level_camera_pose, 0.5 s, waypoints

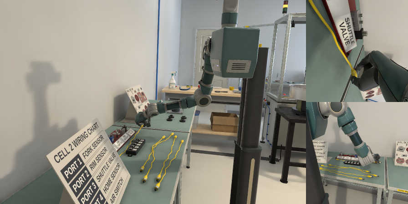R -62 491 1697, 15 71 69, -98 0 21, 3, tips 16 34 124, 16 58 125, 7 45 63, -10 43 56, -22 42 51. Base. Camera 535, 1 18 98, 100 -3 0
R484623674515571569402500521003t500500500i500500500m500500500r500500500l500500500 B500500500

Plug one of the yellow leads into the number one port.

R478608654507591542401501514000t503519493i503480491
